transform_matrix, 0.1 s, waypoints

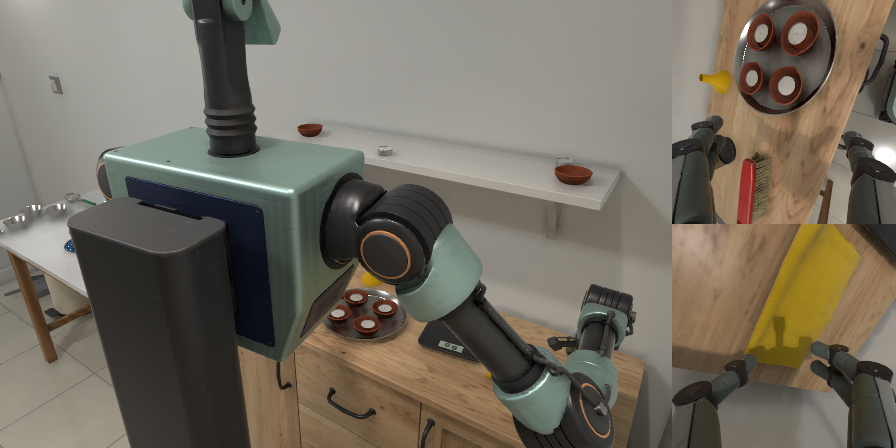R 516 -476 97, 34 3 -94, 85 41 32, 58, tips 0 -38 145, 12 37 146, -12 37 146. L 488 203 121, 50 -17 -85, -87 -12 -48, 126, tips 0 75 146, 12 -74 146, -12 -74 146. Base. Camera -427 -441 834, 78 46 -43, 50 -87 -2
right matrix: -0.401 0.852 0.337 0.516 0.909 0.415 0.035 -0.476 -0.110 0.320 -0.941 0.097; gripper: 0.058; thumb: 0.000 -0.038 0.145; index: 0.012 0.037 0.146; middle: -0.012 0.037 0.146
left matrix: 0.022 -0.867 0.498 0.488 -0.978 -0.121 -0.169 0.203 0.207 -0.483 -0.851 0.121; gripper: 0.126; thumb: 0.000 0.075 0.146; index: 0.012 -0.074 0.146; middle: -0.012 -0.074 0.146
base: 0.000 0.000 0.000

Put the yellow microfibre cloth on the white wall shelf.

right matrix: -0.529 0.797 0.292 0.524 0.837 0.546 0.026 -0.465 -0.139 0.258 -0.956 0.096
left matrix: 0.036 -0.859 0.510 0.466 -0.980 -0.130 -0.148 0.218 0.194 -0.495 -0.847 0.118; thumb: 0.000 0.076 0.145; index: 0.012 -0.074 0.147; middle: -0.012 -0.073 0.147
base: 0.000 0.000 -0.001
